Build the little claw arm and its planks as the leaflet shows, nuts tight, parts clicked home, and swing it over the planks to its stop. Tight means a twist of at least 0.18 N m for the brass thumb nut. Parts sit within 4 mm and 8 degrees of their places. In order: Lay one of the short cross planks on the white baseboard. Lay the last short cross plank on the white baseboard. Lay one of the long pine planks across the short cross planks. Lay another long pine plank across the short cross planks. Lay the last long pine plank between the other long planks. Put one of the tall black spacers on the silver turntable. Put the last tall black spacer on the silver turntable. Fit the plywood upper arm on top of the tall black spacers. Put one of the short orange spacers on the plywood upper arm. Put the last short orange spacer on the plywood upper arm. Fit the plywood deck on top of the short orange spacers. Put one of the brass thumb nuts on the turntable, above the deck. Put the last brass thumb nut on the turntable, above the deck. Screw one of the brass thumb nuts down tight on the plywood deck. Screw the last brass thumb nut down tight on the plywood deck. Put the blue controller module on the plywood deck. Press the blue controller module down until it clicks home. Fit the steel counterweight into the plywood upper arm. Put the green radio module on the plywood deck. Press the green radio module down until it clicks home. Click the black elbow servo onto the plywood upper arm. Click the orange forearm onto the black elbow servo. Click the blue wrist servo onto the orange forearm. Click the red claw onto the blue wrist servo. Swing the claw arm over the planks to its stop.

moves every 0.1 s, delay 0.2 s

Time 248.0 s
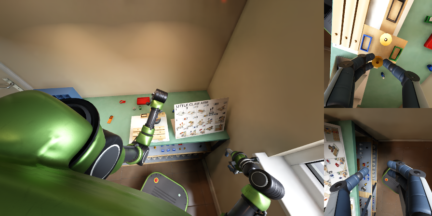C553 R596668283513597522521519404041t500470645i512528647m488529647e539655198 L492674377501600498465502594017t500519645i512484647m488484647e467654289

L500500499
L500502499501501499500
L500504499
L500505499
L500505500
L500505499
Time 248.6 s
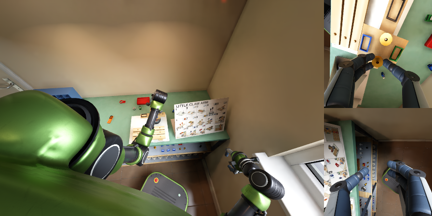C553 R596668283513597522521519404041t500470645i512528647m488529647e539655198 L492674377502600499466502594017t500519645i512484647m488484647e467654288

L499505499
L499505499
L499504499
hold
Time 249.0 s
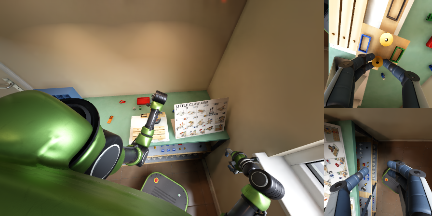C553 R596668283513597522521519404041t500470645i512528647m488529647e539655198 L492677377502600499466502594017t500518645i512484647m488484647e466655288

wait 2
L500500499t500496499i500503499m500503499
L501498499t500501500i500501500m500501500
L503491499t500502500i500498500m500499500
L507483500t500503500i500497500m500497500
